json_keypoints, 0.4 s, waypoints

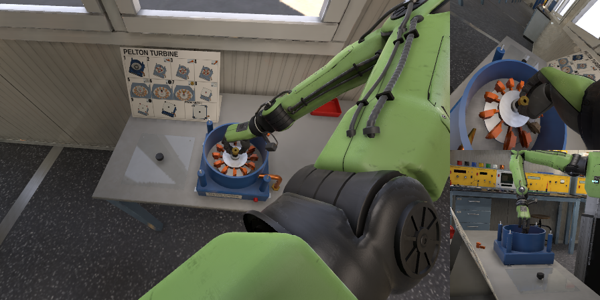R 373 -293 135, 1 0 -100, 79 62 0, 18, tips 15 29 124, 24 62 125, 6 63 125, -10 41 57. Base. Head -37 57. Camera 105 -42 708, 43 -33 -84, -61 -80 0
{"arm": {"points": [372.3, -292.4, 255.2, 358.2, -304.5, 135.2, 388.0, -281.0, 135.3], "thumb": [14.7, 29.4, 123.9], "index": [23.5, 61.7, 125.3], "middle": [5.8, 62.8, 124.7], "ring": [-9.9, 41.3, 57.2]}, "base": [0.0, 0.0, 0.000], "head": [-0.651, 1.000]}

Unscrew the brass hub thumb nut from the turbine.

{"arm": {"points": [372.1, -292.0, 256.1, 366.3, -302.5, 136.2, 379.1, -284.0, 136.0], "thumb": [16.7, 48.1, 118.2], "index": [22.1, 52.6, 122.2], "middle": [5.8, 55.3, 121.7], "ring": [-9.9, 41.9, 55.9]}, "base": [0.1, 0.0, 0.000]}
